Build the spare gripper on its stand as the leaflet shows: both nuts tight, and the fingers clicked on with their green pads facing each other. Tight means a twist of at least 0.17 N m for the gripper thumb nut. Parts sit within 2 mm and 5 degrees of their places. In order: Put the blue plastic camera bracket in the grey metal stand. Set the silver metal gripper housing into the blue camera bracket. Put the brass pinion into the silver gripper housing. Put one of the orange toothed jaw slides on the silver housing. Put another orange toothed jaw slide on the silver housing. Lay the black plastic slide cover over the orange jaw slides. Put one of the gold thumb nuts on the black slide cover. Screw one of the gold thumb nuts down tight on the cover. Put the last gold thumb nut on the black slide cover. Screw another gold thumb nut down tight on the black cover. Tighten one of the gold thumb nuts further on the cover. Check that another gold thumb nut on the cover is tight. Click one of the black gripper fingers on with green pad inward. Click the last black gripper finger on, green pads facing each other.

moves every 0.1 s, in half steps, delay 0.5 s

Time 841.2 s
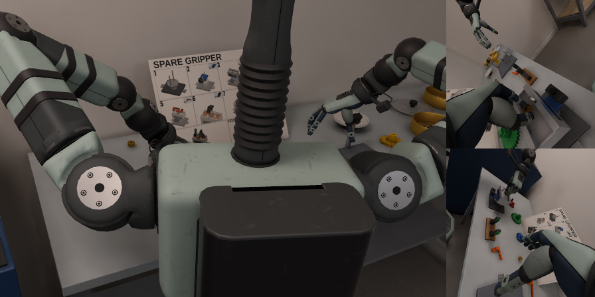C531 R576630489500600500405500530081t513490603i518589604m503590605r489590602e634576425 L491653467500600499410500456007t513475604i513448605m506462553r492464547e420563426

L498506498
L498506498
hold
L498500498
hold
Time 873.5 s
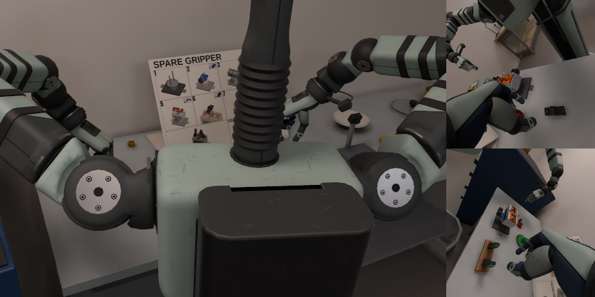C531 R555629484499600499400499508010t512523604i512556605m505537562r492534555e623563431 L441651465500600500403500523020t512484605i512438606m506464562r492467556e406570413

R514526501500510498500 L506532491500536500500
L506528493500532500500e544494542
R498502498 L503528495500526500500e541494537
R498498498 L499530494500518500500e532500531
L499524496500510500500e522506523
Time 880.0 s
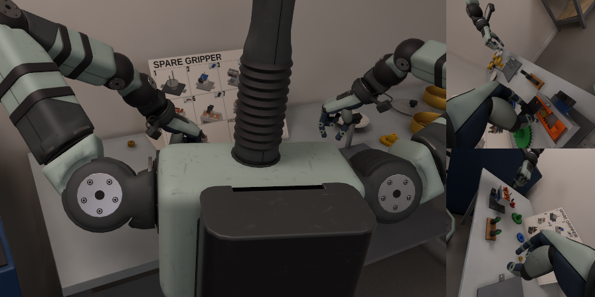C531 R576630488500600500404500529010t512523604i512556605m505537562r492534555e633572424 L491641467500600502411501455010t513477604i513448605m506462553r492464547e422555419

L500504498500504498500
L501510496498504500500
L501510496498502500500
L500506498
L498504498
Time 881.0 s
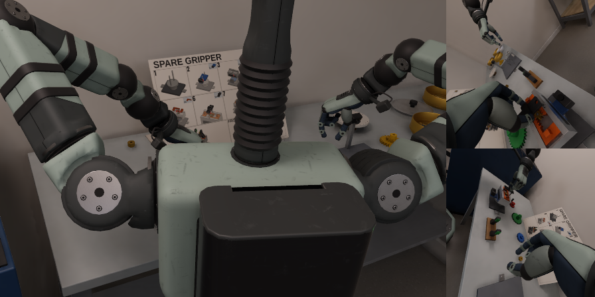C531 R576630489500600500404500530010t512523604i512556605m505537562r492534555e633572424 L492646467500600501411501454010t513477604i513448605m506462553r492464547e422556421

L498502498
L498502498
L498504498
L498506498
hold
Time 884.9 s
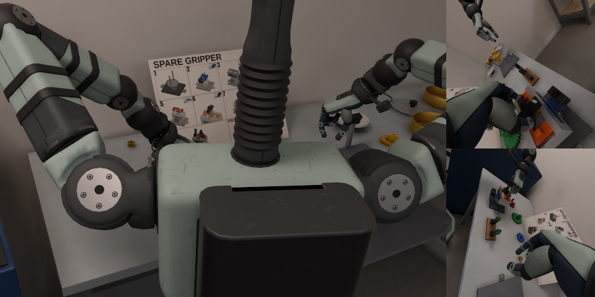C531 R576630489500600500404500529010t512523604i512556605m505537562r492534555e633572424 L492652467500600501411501454018t512482604i513440605m506464561r492466554e423559425

L481448514500496500500
L460452533500492500500
L443470549500490500500
L432486561500490500500
L427496564498492500500e483522505
L430500563500492500500e485524511
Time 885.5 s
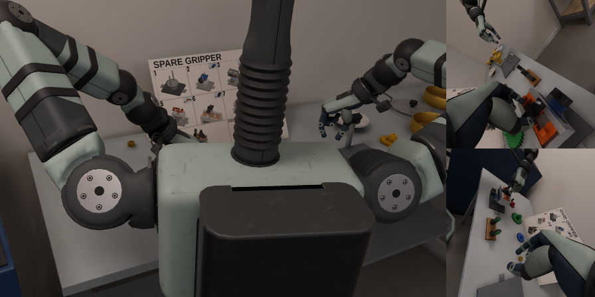C531 R576630489500600500404500529010t512523604i512556605m505537562r492534555e633572424 L491646468501600501411501454018t512482604i513439605m505463562r492466555e422556420

L437506556500490500500
L448514544500492500500
L468524526500494500500
L485530511502496500500
L498520502502496500500
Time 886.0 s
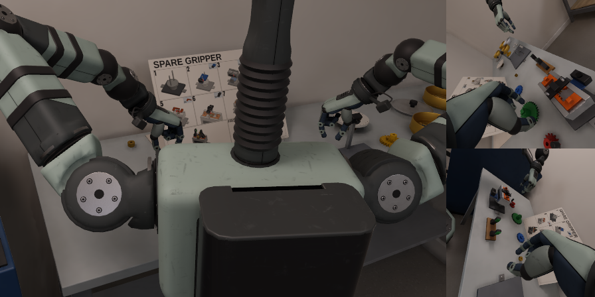C531 R576630489500600499404500530010t512523604i512556605m505537562r492534555e633572424 L475640483501600500416501446018t512482604i513439605m505463562r492466555e417559418

L501508496
hold
hold
hold
B507498500
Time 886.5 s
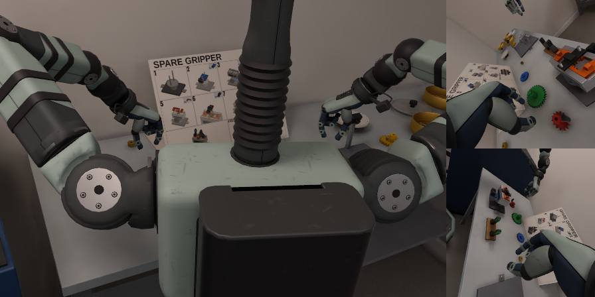C531 R576630489500600500404500530010t512523604i512556605m505537562r492534555e633572424 L466646491500600500419501442018t512482604i513439605m505463562r492466555e416563422

B519493501
B531489502
B541486502
B546484502
B547483502
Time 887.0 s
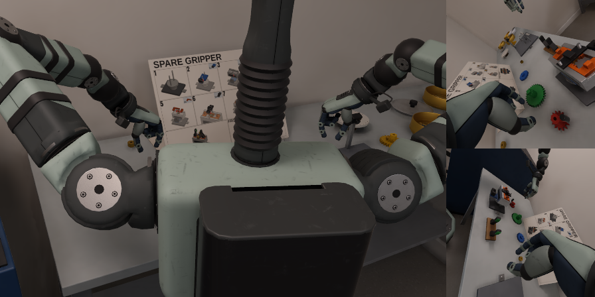C531 R576630488500600500404500530010t512523604i512556605m505537562r492534555e633572425 L466646491500600501419501441018t512482604i513439605m505463562r492466555e416563423

B543485502
B535488502
B524492502
B511496501
hold
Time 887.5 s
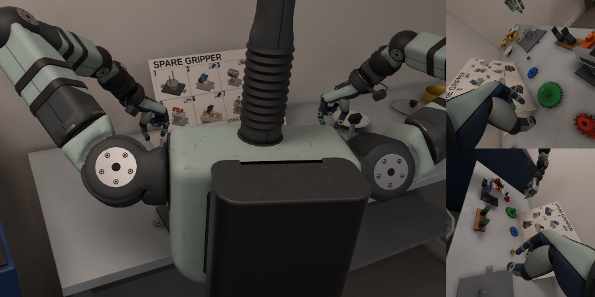C531 R579630509500600499404500529010t512523604i512556605m505537562r492534555e637572448 L469647511500600500420501440018t512482604i513439605m505463562r492466555e421563444

hold
hold
hold
hold
hold
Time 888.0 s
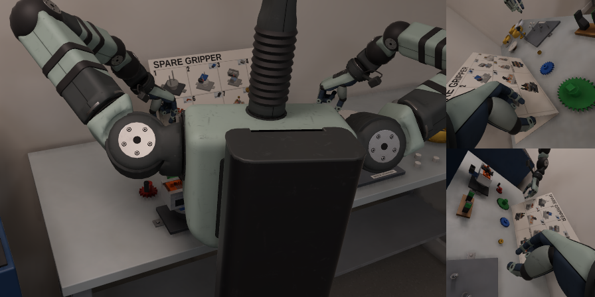C531 R581630524500600499404500528010t512523604i512556605m505537562r492534555e639572459 L472647525500600500420500440018t512482604i513439605m505463562r492466555e422563454

hold
hold
hold
hold
Li500499500
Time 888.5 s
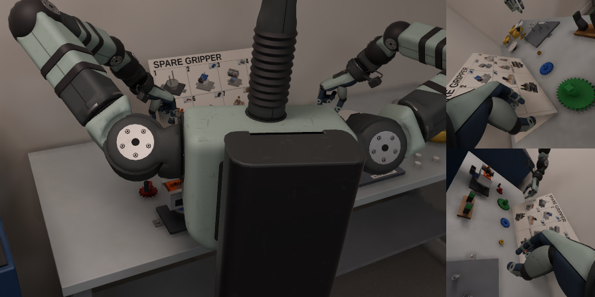C531 R581630523500600499404500528010t512523604i512556605m505537562r492534555e639572459 L471647524500600500420501440018t512482604i513439605m505463562r492466555e423563454

Lt500506501i501492501m500499506
Lt500515502i501483501m499492525
Lt500523500i503477499m499470539
Lt500522498i505482499m500451534
Li505489498m501461517
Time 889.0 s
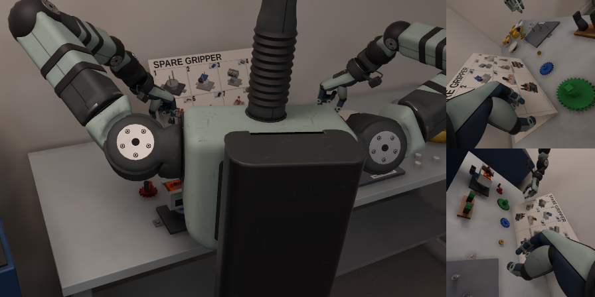C531 R581630523500600500404500528010t512523604i512556605m505537562r492534555e639572459 L471646524500600501420501440019t512482604i513439605m505463562r492466555e423563454

Li504494499m501474503
Lm501489500
hold
hold
hold
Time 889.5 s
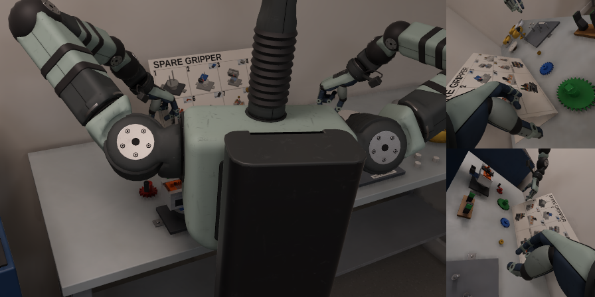C531 R581630523500600500404500528010t512523604i512556605m505537562r492534555e639572459 L471646524500600501420501440072t512506604i517415605m504427605r492466555e423563454

L477498485500498500500t500493501i500506501m500503500
L448500474500496500500t500490501i500509501m500506500
L422512481500492500500t500488501i500511501m500509500
L409526502500492500500t500489500i500510500m500511500
L411536533500492500500t500489500i500511500m500511500
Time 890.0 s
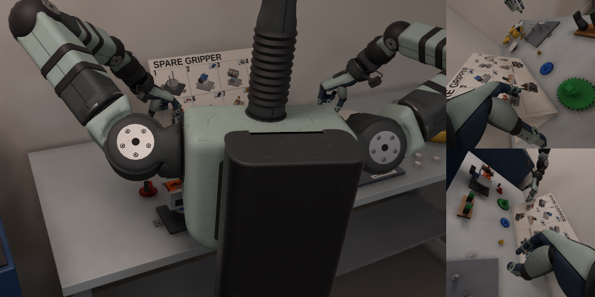C531 R581630523500600500404500528010t512523604i512556605m505537562r492534555e639572459 L471646524500600501420501440081t512510603i520411604m505411606r492466555e423563454

L425540563500492500500t500489500i500511500m500511500
L448536587500492500500t500494500i500511500m500511500
L467532595500494500500t500495500i500505500m500511500
L485536585500492500500t500496500i500505500m500505500
L496544565500492500500m500504500
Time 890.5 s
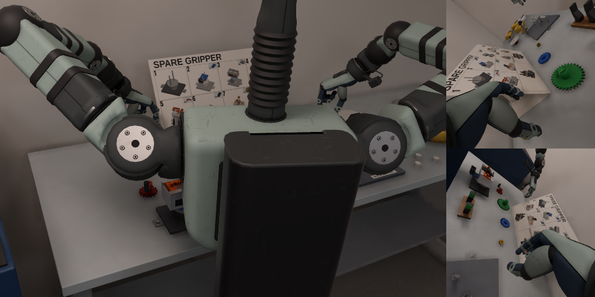C531 R581630522500600500404500528010t512523604i512556605m505537562r492534555e639572459 L452651524500600501424501435057t512494605i520426605m505424606r492466555e416567449

L501546533502492500500t501500500i500501500
L501542506502492500500t500496499i500503499m500504499r500500499
L501524496t500499500i501500500m500501500r500500501
Lt500499500r500500501
L500500498i500499500m500499500r500500501
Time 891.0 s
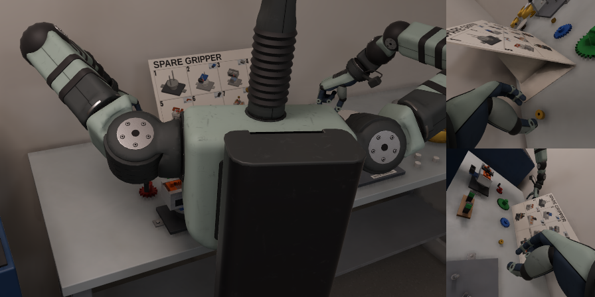C531 R581630523500600500404500528010t512523604i512556605m505537562r492534555e639572459 L444660545501600500428500431037t512486605i520437605m505436606r492466555e422577464

hold
L500500498r500500499
L501510496
L501520496
L501528496
L500532498
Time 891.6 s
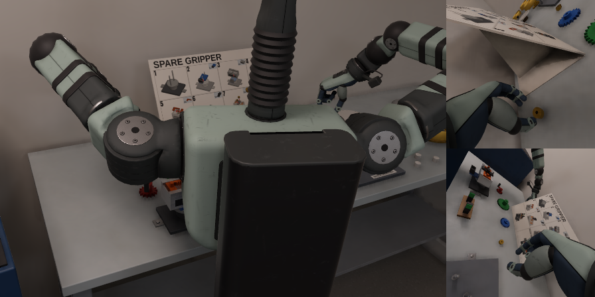C531 R581630523500600500404500528010t512523604i512556605m505537562r492534555e639572459 L445668547501600500430501428033t513484604i520438605m505438605r492466556e423583468

L500528498
L500520498
L498510498
hold
L498498498
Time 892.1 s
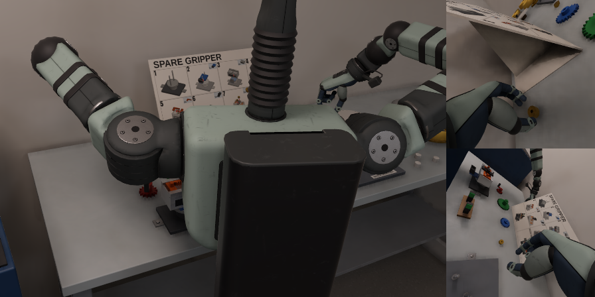C531 R581630523500600500404500528010t512523604i512556605m505537562r492534555e639572459 L445674547501600500430501428033t513484604i520438605m505438605r492466555e424586470

hold
hold
hold
Lt500496500i500503500m500503500
Lt500495500i500504500m500505500
Lt500495500i500504500
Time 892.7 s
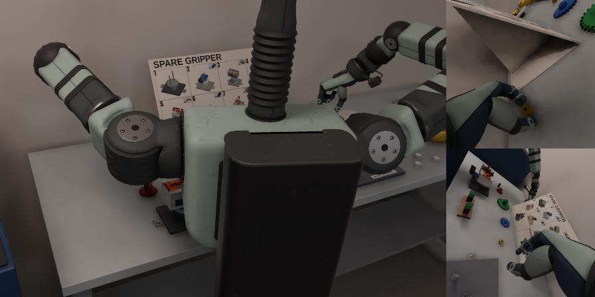C531 R581630523500600500404500528010t512523604i512556605m505537562r492534555e639572459 L445677547501600500430501428033t513484604i520438605m505438605r492466555e424588471

Lt500496500i500504500m500505500
Lt500496500i500504500m500505500
Lt500496500i500504500m500505500
Lt500496500i500504500m500505500
Lt500501500i500504500m500503500
Lt500497499i500501500m500501499
Lt500492497i499501499m500502498r500500499
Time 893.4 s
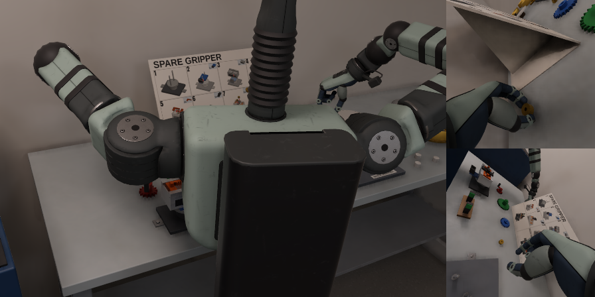C531 R581630523500600500404500528010t512523604i512556605m505537562r492534555e639572459 L445677547501600500430501428021t513478605i520444605m505445605r492466555e424588471

Lt501486496i499503499m500504498r500500497
Lt501488497
Lt501490497i499505498m500505498
Lt501491498i499506498r500500498
Lr500500498
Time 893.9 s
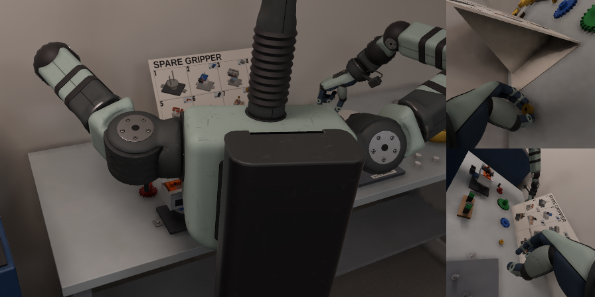C531 R581630523500600500404500528010t512523604i512556605m505537562r492534555e639572459 L445677547501600500430501428017t513476604i520446605m505447605r492466555e424588471

Lr500500498
hold
L500486498500502500500r500500498
L500466498
L500444490500508500500
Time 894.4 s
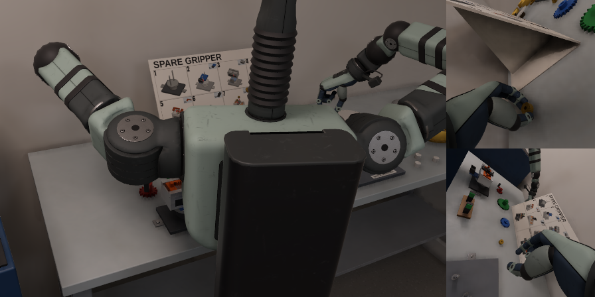C531 R581630523500600500404500528010t512523604i512556605m505537562r492534555e639572459 L445677547501600500430501428015t513475604i519446605m506447605r492466552e424588471

L499428477498518500500r500499498e493462478
L497418469498524500500
L496416464498526498500
L496420464500526498500
L497430467498524500500t500490497r500499500
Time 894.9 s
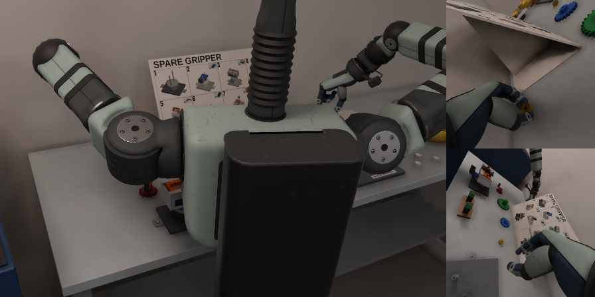C531 R581630523500600500404500528010t512523604i512556605m505537562r492534555e639572459 L445672547501600500429501429016t513475604i519446605m506448605r492466549e424586470

L498452473498520500500
L498478483498516500500
L498496489498510500500
L499500496500506500500
hold
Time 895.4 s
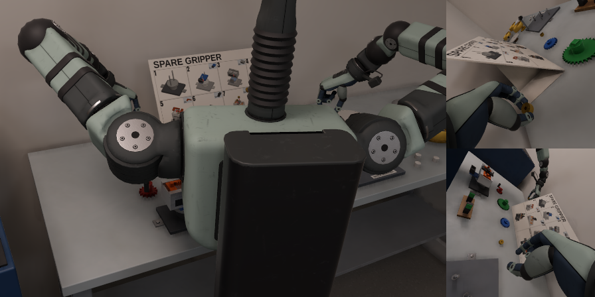C531 R581630523500600500404500528010t512523604i512556605m505537562r492534555e639572459 L444650538501600499415501447015t513475604i519446605m506448605r492465547e422572461

hold
hold
hold
hold
B497495503
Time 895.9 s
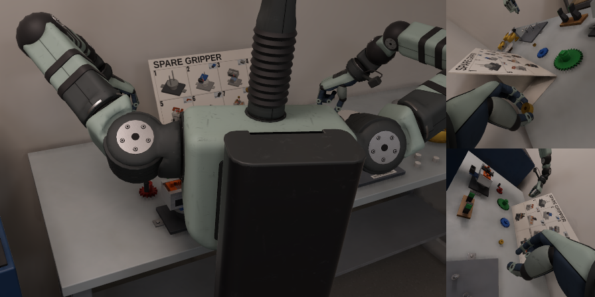C531 R581630523500600500404500528010t512523604i512556605m505537562r492534555e639572459 L443647536501600498411501455015t512475604i519446605m506448605r492464547e422571461

B492486509
B485476516
B480468522
B475459527
B472452532
B469447535
B467444537
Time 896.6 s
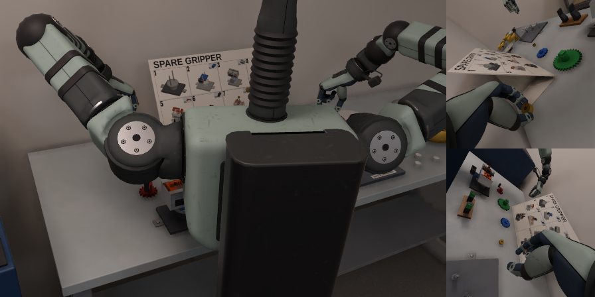C531 R582630523501600499404501527010t512523604i512556605m505537562r492534555e643572459 L444648534502600498411501454015t512475604i519446605m506448605r492464547e426571456

B466442538
B466442539
B467445537
B469448534
B473453531
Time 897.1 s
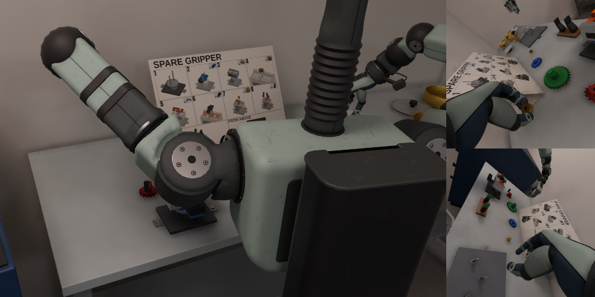C531 R596630517500600500401500516010t512523604i512556605m505537562r492534555e664572462 L458647513502600499417501444015t512475604i519446605m506448605r492464547e449571433

B477460527
B481469521
Lt502491498i500505499 B486477515
B492487509
hold
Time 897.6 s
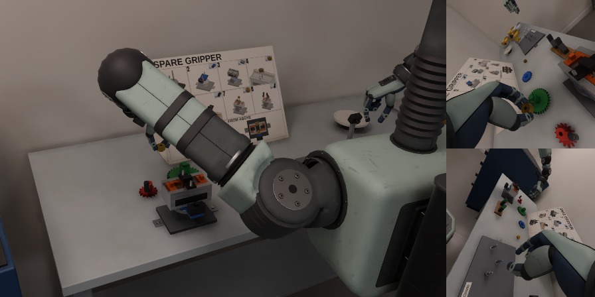C531 R613630514500600500400500502010t512523604i512556605m505537562r492534555e687572468 L476647491502600499426501433015t512475604i519446605m506448605r492464547e478571411

hold
hold
L502498497
hold
hold
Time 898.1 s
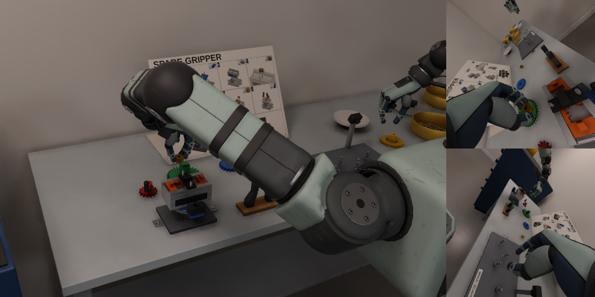C531 R620630513500600500400500496010t512523604i512556605m505537562r492534555e694572471 L485647482502600499430500429015t513475604i520446605m506448605r492464547e489571404

hold
hold
L501488494500508500500
L504476486498518499500
L509470470499526497500
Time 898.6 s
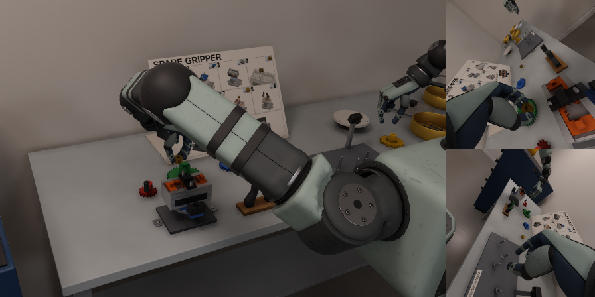C531 R619630513500600500400500496010t512523604i512556605m505537562r492534555e695572471 L485647482502600499430501429015t514475604i520446605m506448605r492464547e489571404

L512472461499530497500
L511478458499530497500
L509488466498526499500
L505506480498520499500
L502518492498512499500
